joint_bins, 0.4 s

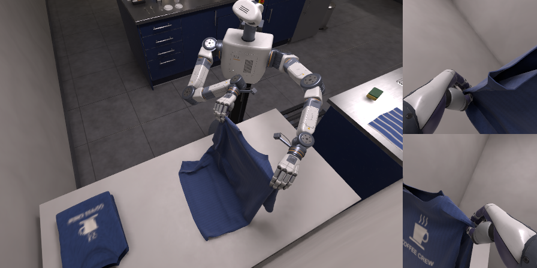R joints 63 8 -57 112 -17 -106 71, 607 -12 348, 71 0 -71, 66 -35 66, 0, tips 16 51 119, 19 61 126, 3 56 125, -12 52 122, -27 55 109. L joints 107 28 -132 44 44 13 79, 877 255 349, 66 -25 -71, -66 25 -71, 0, tips 14 -49 120, 19 -58 126, 4 -59 125, -12 -52 122, -27 -54 109. Torso joints 679. Base. Camera 1299 75 1183, -56 -17 -81, -28 96 0

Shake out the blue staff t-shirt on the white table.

118 121 115 132 115 120 134 0 128 128 128 128 128 128 128 128 128 128 128 128 128 128 128 120 150 150 153 125 118 103 0 128 128 128 128 128 128 128 128 128 128 128 128 128 128 128 128 128 128 128
